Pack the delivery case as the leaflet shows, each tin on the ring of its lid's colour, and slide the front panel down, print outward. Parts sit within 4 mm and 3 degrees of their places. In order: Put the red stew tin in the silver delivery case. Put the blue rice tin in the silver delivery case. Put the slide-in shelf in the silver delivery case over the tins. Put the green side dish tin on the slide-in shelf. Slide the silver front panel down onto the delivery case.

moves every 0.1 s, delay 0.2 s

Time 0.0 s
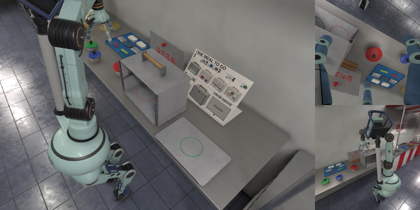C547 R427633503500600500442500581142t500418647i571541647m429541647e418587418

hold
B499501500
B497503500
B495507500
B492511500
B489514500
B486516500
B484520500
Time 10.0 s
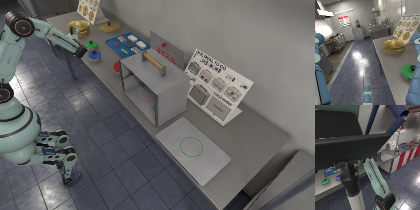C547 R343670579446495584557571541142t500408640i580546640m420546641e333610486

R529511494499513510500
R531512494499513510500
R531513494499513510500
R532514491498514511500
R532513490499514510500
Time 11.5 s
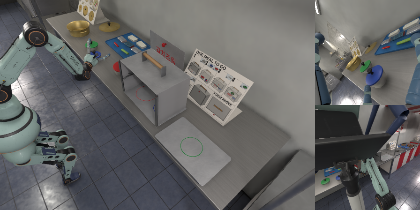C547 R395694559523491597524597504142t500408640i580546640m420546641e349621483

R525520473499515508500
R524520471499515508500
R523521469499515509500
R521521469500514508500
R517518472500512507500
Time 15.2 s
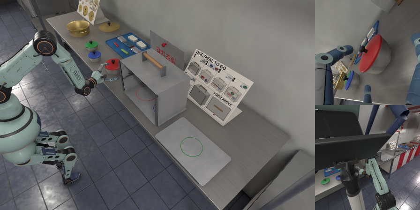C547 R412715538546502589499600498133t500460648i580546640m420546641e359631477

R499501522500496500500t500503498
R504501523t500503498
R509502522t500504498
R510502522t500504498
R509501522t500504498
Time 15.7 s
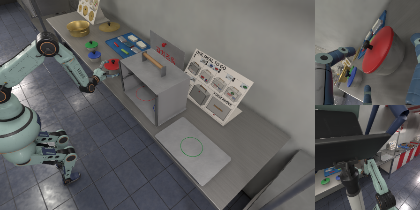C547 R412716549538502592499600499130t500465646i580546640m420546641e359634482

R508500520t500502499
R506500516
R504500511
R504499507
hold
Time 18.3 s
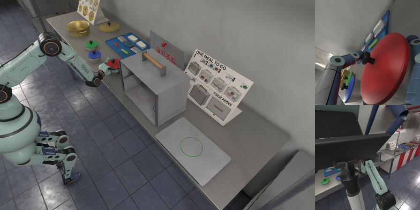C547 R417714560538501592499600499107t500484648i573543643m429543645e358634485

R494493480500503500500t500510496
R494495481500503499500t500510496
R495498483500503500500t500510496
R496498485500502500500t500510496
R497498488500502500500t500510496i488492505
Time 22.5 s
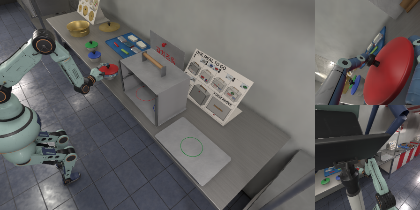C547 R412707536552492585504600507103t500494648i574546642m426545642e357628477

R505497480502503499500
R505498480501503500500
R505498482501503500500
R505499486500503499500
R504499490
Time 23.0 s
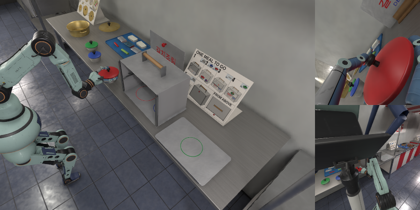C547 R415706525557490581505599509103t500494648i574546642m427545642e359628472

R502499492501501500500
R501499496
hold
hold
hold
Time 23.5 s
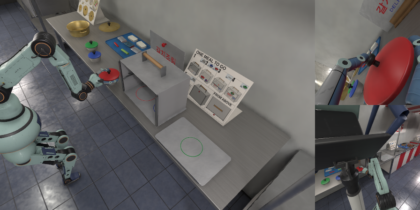C547 R416706521559489580506599509103t500494648i574546642m426545642e360628471

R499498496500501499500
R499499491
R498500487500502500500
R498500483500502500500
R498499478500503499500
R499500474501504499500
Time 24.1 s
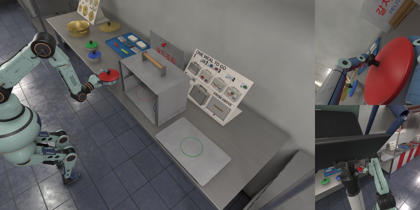C547 R416706517561489579506599509103t500494648i574546642m426545642e361628468

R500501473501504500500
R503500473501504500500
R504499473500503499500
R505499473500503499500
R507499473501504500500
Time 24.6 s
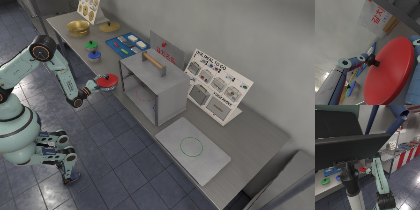C547 R416707503566488574508599509103t500494648i574546642m426545642e363628460

R509499474501504500500
R510500475500503499500
R510500476500503499500
R513499475501504500500
R516498477501504500500
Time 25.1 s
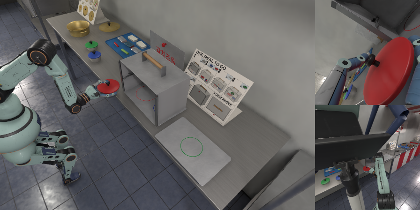C547 R421707488570488571509599509103t500494648i574546642m426545642e365629452

R518498479500503499500
R520498481500503499500
R520499483500504500500
R520499484500504500500
R521498486500503500500
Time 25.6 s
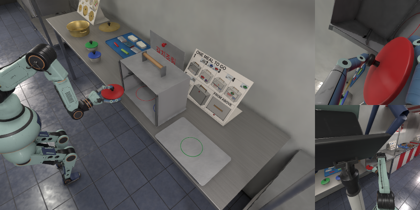C547 R430707477574486566510599509103t500494648i574546642m426545642e366631446

R524498489501503500500
R526499494500503500500
R527500499500503500500
R524500503
R520499504500502500500
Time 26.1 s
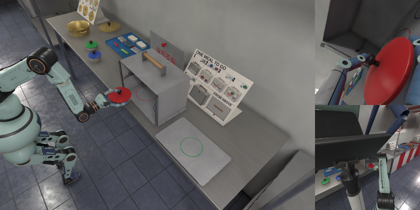C547 R443707471577486562511599508103t500495648i574546642m426545642e368634444

R514499503
R509499503
R504499502
hold
R500499500
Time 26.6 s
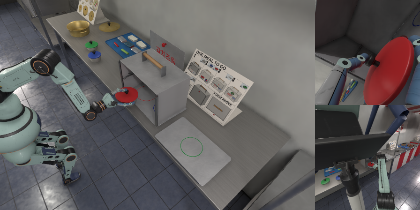C547 R452707472578486561511599508103t500495648i574546642m426545642e369636446

hold
hold
R503498502
R506498505
R510499508501500499500
R514500510
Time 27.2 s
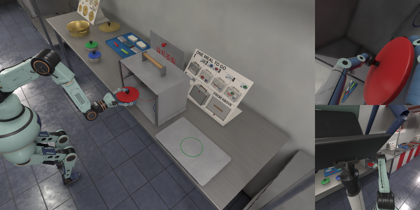C547 R453707473579487560511599508103t500495647i574546642m426545642e369637446

R518500512
R521500514501500499500
R522500516
R522500515
R521500515
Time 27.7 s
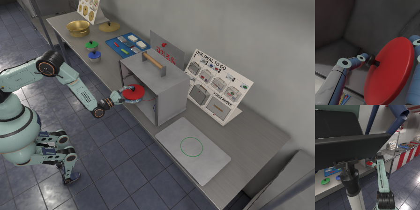C547 R464708480578484561512599510103t500495647i574546642m426545642e372642450

R520501515
R521502515
R522501515
R519501513
R515500511
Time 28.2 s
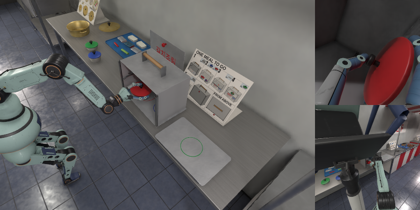C547 R476709489578484561512599510103t500495647i574546642m426545642e374650454

R512500508
R508499506
R504499503
hold
hold
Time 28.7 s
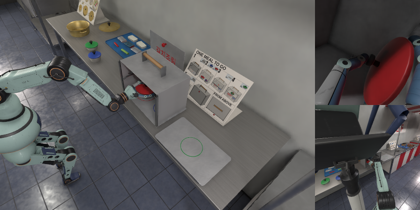C547 R481710493578484560512599510103t500495647i574546642m426545642e375654456

hold
R500499500501500499500
hold
hold
R499499500
R499501500
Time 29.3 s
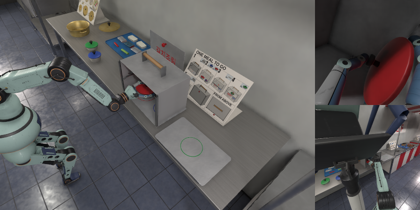C547 R482710493578483560513599511103t500495647i574546642m426545642e376654456

hold
R500501500
hold
R499501500
hold
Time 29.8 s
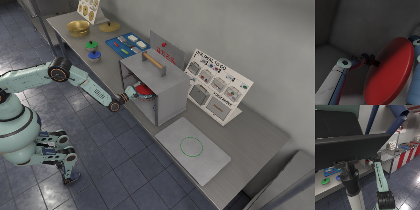C547 R481711493578483560513599511103t500494648i574546642m426545642e376655456

R500501500
R500501500
hold
R499501500
R500499500
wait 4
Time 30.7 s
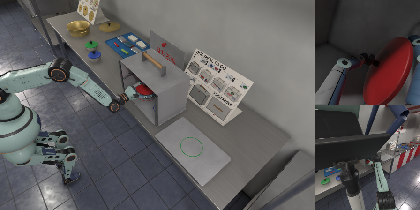C547 R481711493578483560513599511103t500494648i575545642m427544642e376655456

hold
Rt500489499i508504495m491505495
Rt500490499i512507492m488507493
Rt500490499i513507492m487507493
R499501499t500488499i507504496
Rt500485500i499498503m501499502
R500501500t500483500i495496505m504496504
Ri495496505m505496505
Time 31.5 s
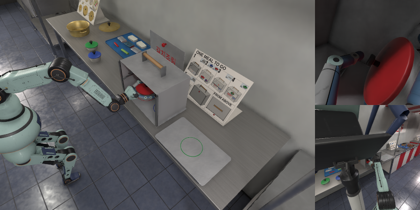C547 R481711493578483560513599511132t500479646i587552635m413552635e376655456

Rt500496499
Rt500501499
Rt500502498i499499501m501499501
Rt500502499
hold
hold
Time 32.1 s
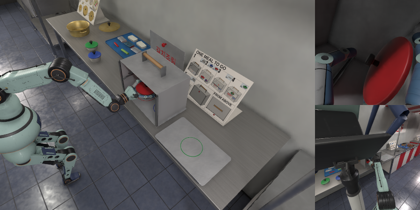C547 R481711493578483560513599511130t500468645i581547640m419547640e376655456

R496500498
R492500495
R488500491
R485500487t500499500
R481500484499500501500
R477500482
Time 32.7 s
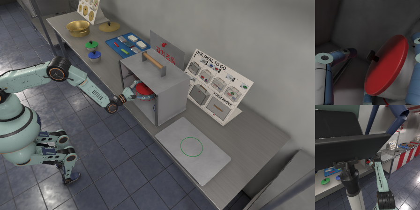C547 R475711488578484560513599510130t500468645i581547640m419547640e375652454

R477499480499500501500
R479499477498500503500
R478497478497499504500
R476496480497499503500
R476497482497499503500
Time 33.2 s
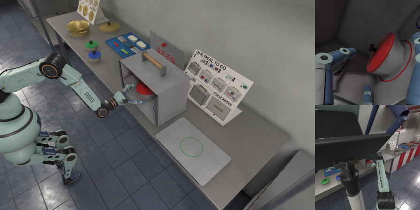C547 R464711478579489560509599507131t500467645i581547640m419547640e372642449

R477498483497499503500
R479498484498499503500
R482498487499498502500
R488498491499498502500
R491498494
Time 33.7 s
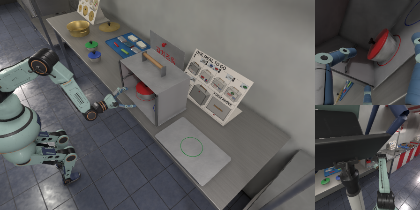C547 R452709469579495562503600503131t500467645i581547640m419547640e368634443

R495499497
hold
hold
R496500505499499500500t500501499
R491500510
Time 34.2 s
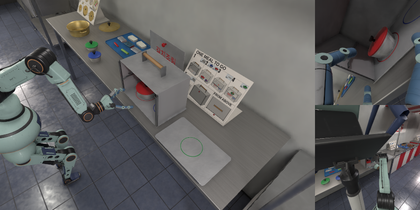C547 R449709467578497562502600502131t500467645i581547640m419547640e367632442

R485500516499498501500
R481500521500497501500
R475500528500496500500
R470501533499495501500
R468501535499494501500
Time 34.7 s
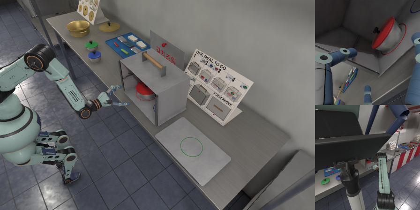C547 R441709477575498566501600501130t500468644i581547640m419547640e365629447

R470501535499493500500
R470502536499493500500
R469502536500493501500
R468502536500493500500
R470502535500493500500
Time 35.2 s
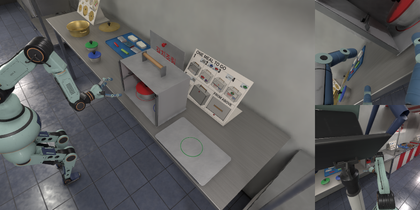C547 R423710497568500574500600500130t500468644i581547641m419547640e361625457

R470503536500492500500
R470503537500491500500
R469503538500491500500
R470504536500491500500
R471504535500490500500
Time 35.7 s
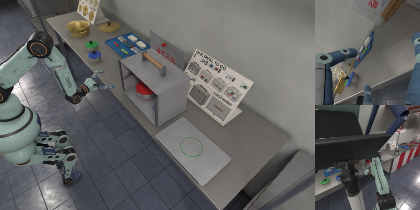C547 R406711517557501583500600499130t500468644i581547641m419547640e359625468

R471503534500490500500
R471503534500491500500
R471504536500491500500
R473505538500492500500
R473506539500492500500
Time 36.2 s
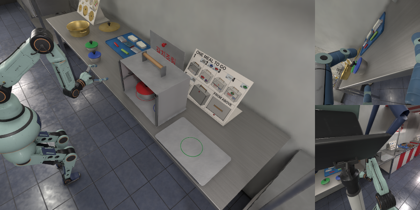C547 R390713536542501591500600499130t500468644i581547641m419547640e356627479

R474506539500493500500
R476505539500494500500
R477504540500494500500
R478504539500495501500
R482503535500496501500
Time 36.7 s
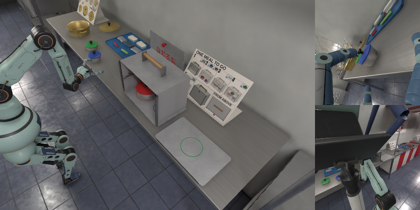C547 R375716560529500596500600500130t500468644i581547641m419547640e350630493

R486503529500496500500
R490503521
R493502514
R496501507
R498500502500499500500
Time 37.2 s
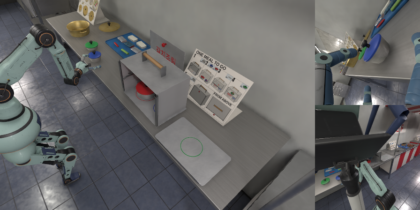C547 R369718573525500597500600500130t500468644i581547641m419547640e345632501

hold
hold
R501500504
R503500508
R503501512
